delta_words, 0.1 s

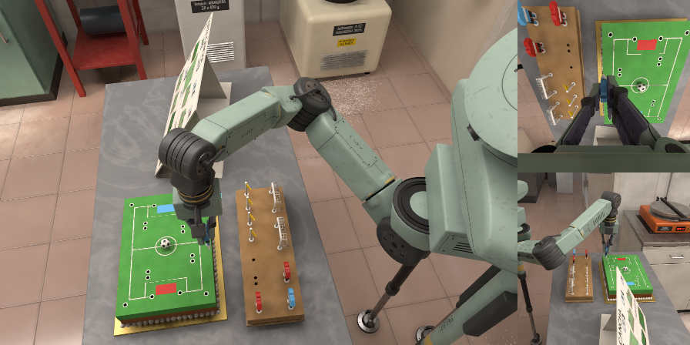R -114 728 413, 1 100 0, -99 1 -11, 9. Base. Camera 907, 0 79 62, 100 0 0

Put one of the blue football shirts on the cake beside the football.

R left 58 down 1 away 29 tipaway 0 close 2
